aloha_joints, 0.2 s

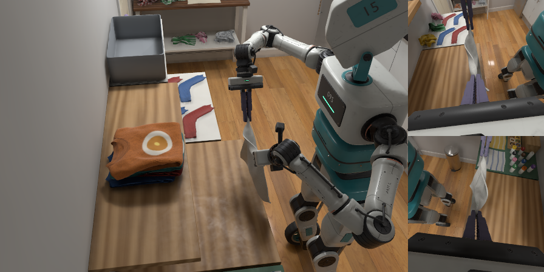R joints 91 57 -78 115 -68 76 -32, 405 -124 1074, 0 50 -86, 100 0 0, 5. L joints 67 57 -52 116 109 -78 -34, 404 114 1075, 0 -64 -76, -100 -1 0, 4. Torso joints 401. Base. Camera 751 1005 2006, -11 -74 -66, -99 15 0
[1.166, 1.002, -0.913, 2.018, 1.905, -1.361, -0.595, 0.03, 1.594, 1.003, -1.354, 2.002, -1.180, 1.330, -0.567, 0.04, 0.401, 0.000, 0.000, 0.000]

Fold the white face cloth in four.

[1.166, 1.001, -0.914, 2.017, 1.906, -1.362, -0.597, 0.01, 1.594, 1.003, -1.354, 2.001, -1.179, 1.331, -0.570, 0.03, 0.401, 0.000, 0.000, 0.000]
